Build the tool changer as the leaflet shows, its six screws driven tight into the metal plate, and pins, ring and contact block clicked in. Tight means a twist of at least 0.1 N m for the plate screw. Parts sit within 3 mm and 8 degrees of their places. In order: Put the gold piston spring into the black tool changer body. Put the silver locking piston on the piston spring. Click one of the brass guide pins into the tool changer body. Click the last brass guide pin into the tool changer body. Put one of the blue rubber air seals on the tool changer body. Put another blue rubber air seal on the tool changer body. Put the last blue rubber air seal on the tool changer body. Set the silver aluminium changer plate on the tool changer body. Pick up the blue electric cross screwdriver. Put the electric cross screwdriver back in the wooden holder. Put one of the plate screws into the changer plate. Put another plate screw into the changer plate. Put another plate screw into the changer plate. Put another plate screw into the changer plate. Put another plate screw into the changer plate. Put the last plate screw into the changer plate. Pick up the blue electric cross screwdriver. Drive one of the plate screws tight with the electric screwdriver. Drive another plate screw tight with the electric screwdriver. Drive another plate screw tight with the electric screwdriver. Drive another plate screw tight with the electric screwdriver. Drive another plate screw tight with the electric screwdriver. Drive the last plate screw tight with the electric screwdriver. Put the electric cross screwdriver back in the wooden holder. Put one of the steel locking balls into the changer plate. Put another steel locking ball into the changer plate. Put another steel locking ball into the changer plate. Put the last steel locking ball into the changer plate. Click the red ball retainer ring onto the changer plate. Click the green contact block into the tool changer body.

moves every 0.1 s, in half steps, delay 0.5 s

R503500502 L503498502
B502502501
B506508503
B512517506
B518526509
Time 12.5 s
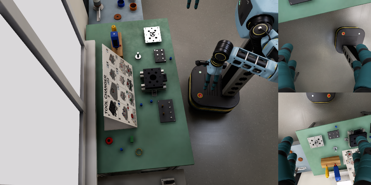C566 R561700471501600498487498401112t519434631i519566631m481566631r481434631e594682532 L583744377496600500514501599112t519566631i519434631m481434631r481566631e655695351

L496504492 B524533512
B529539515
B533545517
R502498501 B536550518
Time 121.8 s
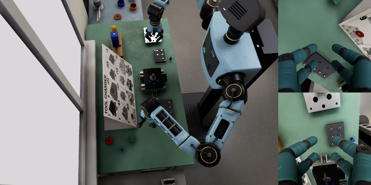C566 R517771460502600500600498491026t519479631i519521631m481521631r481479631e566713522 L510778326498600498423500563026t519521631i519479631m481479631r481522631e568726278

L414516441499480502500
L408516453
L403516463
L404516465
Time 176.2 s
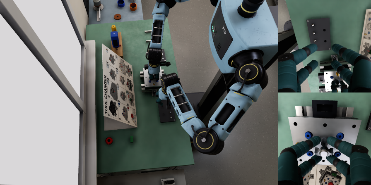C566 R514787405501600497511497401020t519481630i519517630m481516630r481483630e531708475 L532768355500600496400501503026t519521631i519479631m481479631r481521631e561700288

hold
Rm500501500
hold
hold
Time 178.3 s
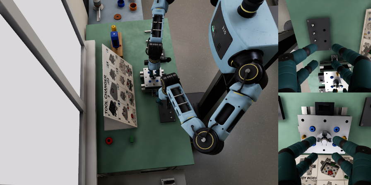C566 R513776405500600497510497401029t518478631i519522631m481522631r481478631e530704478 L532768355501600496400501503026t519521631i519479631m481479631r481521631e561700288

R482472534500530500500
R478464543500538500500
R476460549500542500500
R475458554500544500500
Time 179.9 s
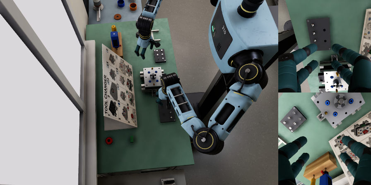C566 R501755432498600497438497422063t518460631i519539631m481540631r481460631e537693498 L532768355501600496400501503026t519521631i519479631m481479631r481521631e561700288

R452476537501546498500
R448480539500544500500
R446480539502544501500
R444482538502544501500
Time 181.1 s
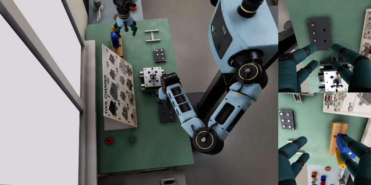C566 R474743454498600499401498489063t518460631i519540631m481540631r481460631e535688498 L532768355500600496400501503026t519521631i519479631m481479631r481521631e561700288

R483520500
hold
hold
hold
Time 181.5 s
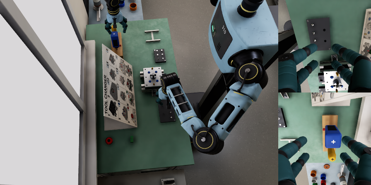C566 R462745459498600499400498493063t518460631i519540631m481540631r481460631e530688491 L532768355500600496400501503026t519521631i519479631m481479631r481521631e561700288

R503500500
hold
hold
hold
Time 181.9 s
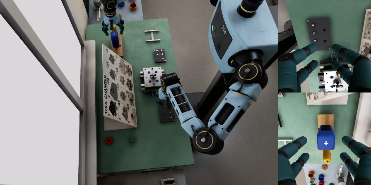C566 R459747459498600499400498493063t518460631i519540631m481540631r481460631e529689488 L532768355500600496400501503026t519521631i519479631m481479631r481521631e561700288

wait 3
L501504506t500495500i500505500m500504500r500496500
L502510514
L500520527500498500500t500495500r500496500
L500530540500496500500t500495500i500505500m500504500r500496500
L498538549500494500500t500495500i500505500m500504500r500496500
L499544554t500495500i500505500r500496500
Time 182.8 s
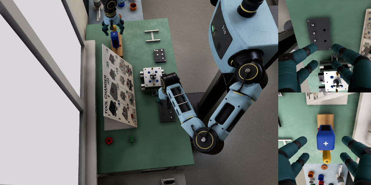C566 R459748459497600499400497493063t518460631i519540631m481540631r481460631e529689488 L532768356500600496400501503024t519520631i519479631m481480631r481521631e561700288

L498544556500494503500t500496500i500505500m500504500r500496500
R504498498 L498544556502494501500m500504500r500496500
L498544556502494501500m500504500r500496500
L498546553t500497499i500504499m500503499r500497499
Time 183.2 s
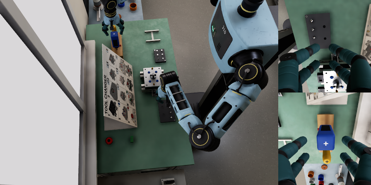C566 R459748459497600499400497493063t518460631i519540631m481540631r481460631e529689488 L531774363501600496400501501010t519513631i519486631m481485631r481515631e558704293

L498548549500496503500t500500499i500501500m500502500r500498500
L498548543500496503500t500501500
L499542532502496501500
L502536521502496501500
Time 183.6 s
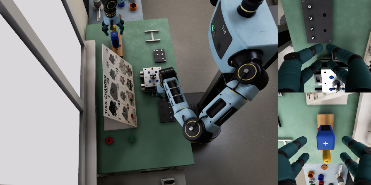C566 R459748459497600499400497493063t518460631i519540631m481540631r481460631e529689489 L531781372501600496400501498003t519510631i519490631m481489631r481512631e554711302

L503526512i500499500
L502518507
hold
hold
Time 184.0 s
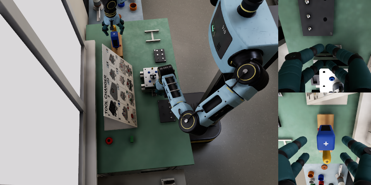C566 R459748459497600499400497493063t518460631i519540631m481540631r481460631e529689489 L530790379501600496400501495002t519510631i519491631m481490631r481510631e552716310

L501500498
hold
hold
L503500500
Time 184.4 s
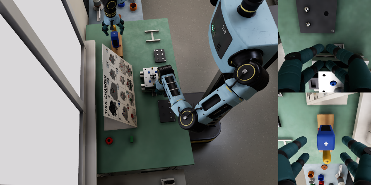C566 R459748459497600499400497493063t518460631i519540631m481540631r481460631e529689489 L530793381501600496400501494003t519510631i519491631m481490631r481510631e553717313

L502500501
L502500504
L502500504
L502500504
L503500502
hold
L504500501
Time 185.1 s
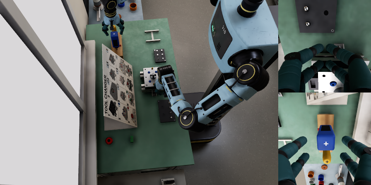C566 R459748458497600499400497493063t518460631i519540631m481540631r481460631e529689488 L530794382501600497400500494003t519510631i519490631m481490631r481510631e553718313

hold
hold
hold
hold
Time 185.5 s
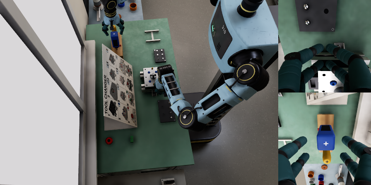C566 R459748459497600499400497493063t518460631i519540631m481540631r481460631e529689488 L530794382501600497400500494003t519510631i519490631m481490631r481510631e553718314

hold
L503498500
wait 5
L503500500
L502500501
hold
L502500501
L503500502
hold
L500500503
L501500498
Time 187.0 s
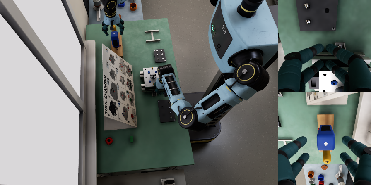C566 R459748458497600499400497493063t518460631i519540631m481540631r481460631e529689488 L530794383501600497400500494003t519510631i519490631m481491631r481510631e552718314

hold
hold
hold
hold
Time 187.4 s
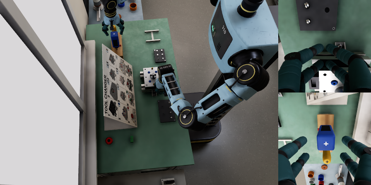C566 R459748458497600499400497493063t518460631i519540631m481540631r481460631e529689488 L530794383501600497400500494003t519510631i519490631m481491631r481510631e552718314

hold
L501498498
hold
hold
L503498500
hold
L504500501
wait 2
